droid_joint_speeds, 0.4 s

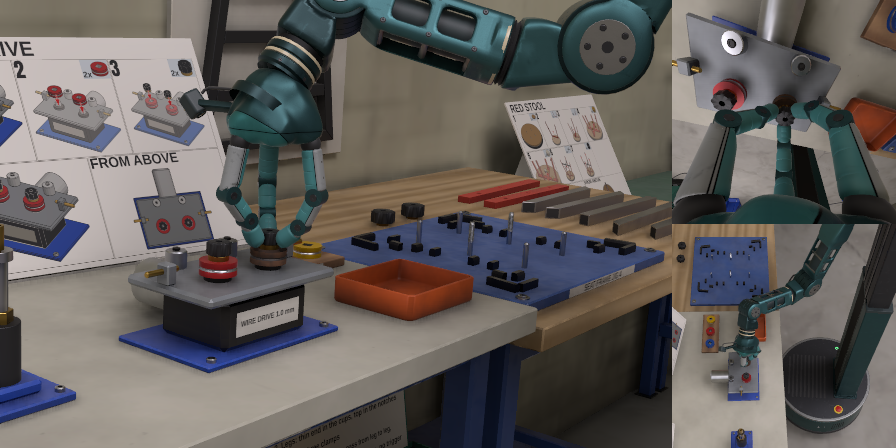R joints -39 16 88 27 -75 136, 394 316 106, 0 -1 -100, -13 -99 0, 17, tips 0 -16 152, 16 9 152, -14 8 151. Torso joints 842. Camera -408 1066 356, 67 -71 -21, -72 -70 6

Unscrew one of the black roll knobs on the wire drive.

[0.08, 0.47, -0.77, 0.42, -1.07, -1.88, 0.99, 0.000, 0.016, -0.011, -0.021, -0.011, -0.020, 0.022, -0.011, -0.017, 0.000]
